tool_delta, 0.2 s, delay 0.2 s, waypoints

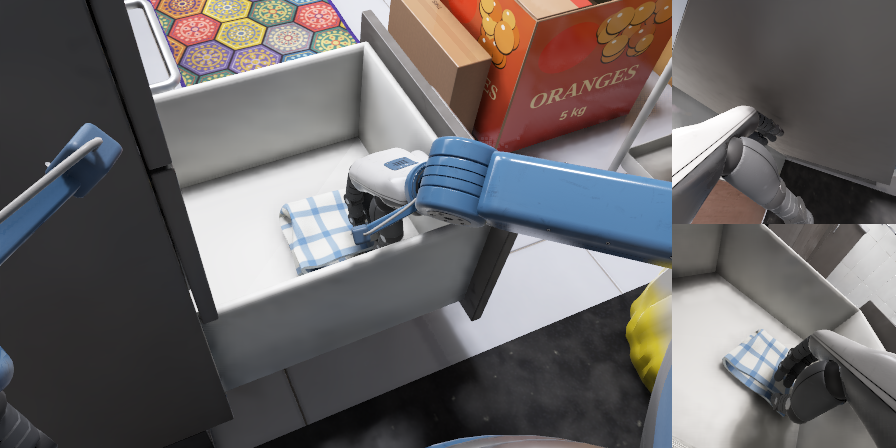R 71 727 524, 0 100 0, -40 0 91, 20, tips 21 46 176, 34 87 178, 9 87 177, -14 57 92, -31 56 84. L -243 382 126, 0 100 0, 93 0 -37, 136, tips 21 16 175, 30 -149 177, 6 -149 178, -18 -150 173, -40 -147 146. Camera 911, 1 80 60, 100 -2 0

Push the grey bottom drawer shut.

R501520466504500491499t500500500i500499500m500500500r500500501l500500500 L500499501
